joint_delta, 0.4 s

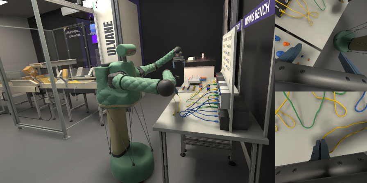R joints 88 23 -88 131 64 -99 104, 559 73 958, 43 1 -90, 2 -100 0, 3. L joints 137 91 -109 125 120 -92 -32, 517 463 1165, 13 -40 -91, -95 -31 0, 110. Torso joints 597. Base. Camera 869 -1405 1374, -43 87 -24, 90 42 -10

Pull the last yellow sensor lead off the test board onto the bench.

R459392455409443513530497 L500499501501501500502501 B500500500
